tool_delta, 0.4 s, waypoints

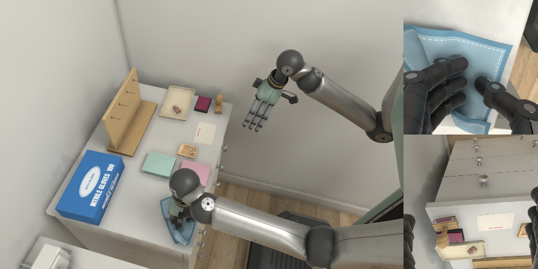R 218 788 683, -24 97 7, -26 0 -97, 126, tips 0 -75 145, 23 74 147, 0 74 147, -23 74 147. L -20 896 328, -1 100 0, 98 1 -22, 7, tips 0 13 145, 23 -12 146, 0 -11 146, -23 -11 146. Camera 1714, 3 81 59, 100 -4 0

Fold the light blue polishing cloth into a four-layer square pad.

R499500500500500500500 L511536500500501503501t500501500i500499500m500500501r500499501
